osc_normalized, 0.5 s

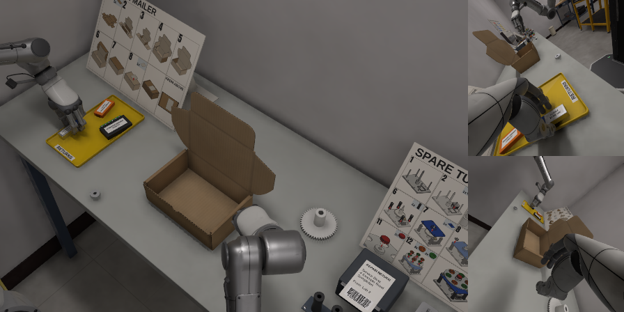R 565 -243 166, 25 8 -96, 34 93 17, 36, tips 14 25 134, 26 76 135, 7 77 135, -11 44 71. L 587 460 27, 0 -3 -100, -8 100 -3, 29, tips 15 -28 135, 26 -73 135, 7 -73 135, -11 -43 71. Base. Camera 61 -630 1202, 49 42 -76, 65 -76 0

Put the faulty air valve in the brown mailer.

[-0.002, -0.001, 0.001, 0.000, 0.000, 0.000, 0.31, 0.000, 0.000, 0.000, 0.000, 0.000, 0.000, 0.000, 0.000, 0.000, 0.000, 0.000, 0.000, 0.008, -0.086, -0.049, 0.007, -0.001, 0.001, 0.65, 0.003, -0.007, -0.004, 0.000, 0.000, 0.000, 0.000, 0.000, 0.000, 0.000, 0.000, 0.000, 0.000, 0.000, 0.000]
